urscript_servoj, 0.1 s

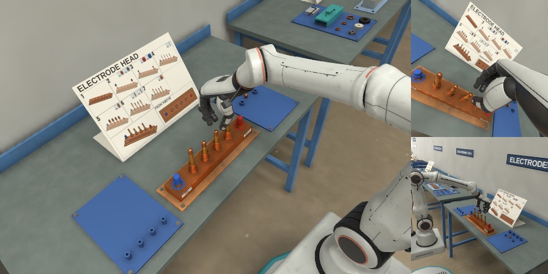R joints 6 -11 118 1 41 -28, 568 1 147, 1 2 -100, 100 8 1, 23, tips 22 44 176, 34 88 178, 8 89 178, -14 59 85, -31 57 77. Torso joints 408. Base. Camera 46 449 826, 54 -41 -73, -66 -75 -7
servoj([0.0963, -0.1853, 2.0676, 0.0210, 0.7218, -0.4842])
rq_move(212)
set_thumb([0.022, 0.044, 0.176])
set_index([0.034, 0.088, 0.178])
set_middle([0.008, 0.089, 0.178])
set_ring([-0.014, 0.059, 0.085])
set_little([-0.031, 0.057, 0.077])
set_torso([0.408])
set_base([0.000, 0.000, 0.0000])

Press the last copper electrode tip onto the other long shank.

servoj([0.1766, -0.1326, 1.9830, 0.0260, 0.7653, -0.5284])
set_index([0.034, 0.089, 0.178])
set_ring([-0.014, 0.059, 0.090])
set_little([-0.031, 0.057, 0.079])
set_base([0.000, 0.000, -0.0002])
